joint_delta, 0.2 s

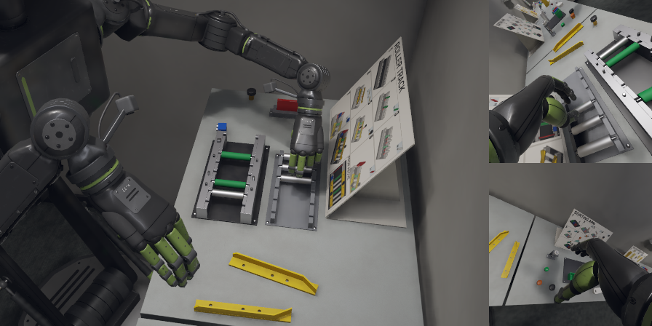R joints 82 49 -48 112 -115 104 -131, 488 -228 373, 0 0 -100, 100 0 0, 96, tips 15 -12 123, 21 106 124, 4 106 125, -13 107 122, -28 104 102. L joints 41 54 -43 78 97 -70 -65, 490 321 63, -1 -1 -100, -33 94 0, 21, tips 15 -29 124, 24 -65 125, 6 -65 125, -10 -40 65, -21 -39 60. Torso joints 460. Base. Camera 807 -580 991, -33 64 -70, 88 47 1

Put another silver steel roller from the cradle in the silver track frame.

L499496499492496504494501t500499500i500500500m500500500r500500500l500500499 B500500500
